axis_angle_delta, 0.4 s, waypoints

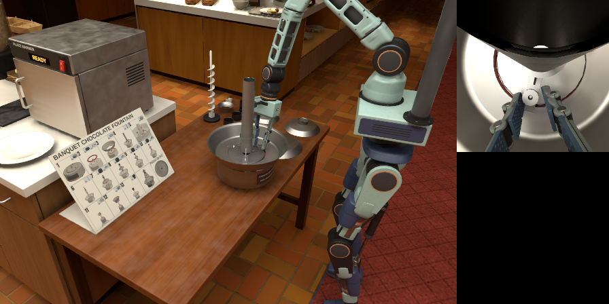R 440 57 139, 7 22 -97, 95 -30 0, 31. Base. Camera 152 1313 923, 27 -80 -54, -95 -33 1

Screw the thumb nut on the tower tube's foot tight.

position: 0.2 -0.1 0.0; rotation: -0.02 0.00 1.00 15.6; gripper: 3.1
base: 0.0 0.0 0.0
